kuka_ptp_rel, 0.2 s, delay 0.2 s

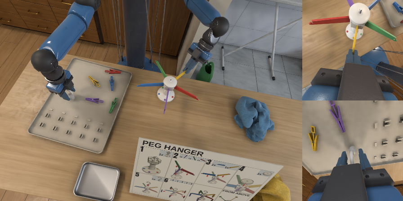R joints 31 7 85 0 -93 -90, 425 -419 869, 0 0 -100, 86 -51 0, 38. L joints 5 -9 107 30 -84 -66, 436 135 926, 26 -47 -84, -88 -48 -1, 4. Torso joints 806. Camera 852 -205 1556, -41 19 -89, 24 97 9

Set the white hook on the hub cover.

R: GRIP(0.0)
L: GRIP(0.0)
